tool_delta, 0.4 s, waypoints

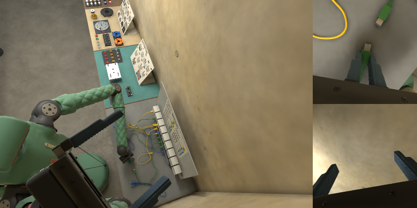R -1 253 50, 76 0 65, 60 36 -71, 110. L -83 1584 229, 24 94 -25, -73 0 -68, 15. Base. Camera 2463, 9 89 45, 100 -10 0

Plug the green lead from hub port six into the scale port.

R500499500 L500499456500500499485 B500500500
